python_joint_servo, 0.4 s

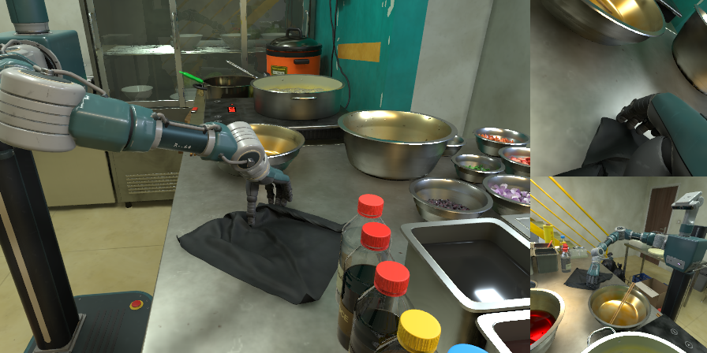R joints 95 63 -115 93 117 -37 -42, 557 -238 814, 2 1 -100, 57 82 2, 90, tips 15 -9 123, 21 96 126, 4 96 125, -13 96 122, -28 96 107. Torso joints 614. Camera 474 -988 1253, 10 90 -43, 99 -12 0
arm.servo_j([1.661, 1.094, -2.008, 1.615, 2.047, -0.645, -0.739])
arm.gripper.move(0.090)
arm.move_thumb(0.015, -0.009, 0.123)
arm.move_index(0.021, 0.096, 0.126)
arm.move_middle(0.004, 0.096, 0.125)
arm.move_ring(-0.013, 0.096, 0.122)
arm.move_little(-0.028, 0.096, 0.107)
torso.move(0.614)

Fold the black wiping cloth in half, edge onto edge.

arm.servo_j([1.654, 1.085, -2.005, 1.609, 2.049, -0.641, -0.738])
arm.gripper.move(0.096)
arm.move_thumb(0.015, -0.016, 0.121)
arm.move_index(0.021, 0.104, 0.125)
arm.move_middle(0.004, 0.111, 0.124)
arm.move_ring(-0.013, 0.105, 0.122)
arm.move_little(-0.028, 0.103, 0.103)
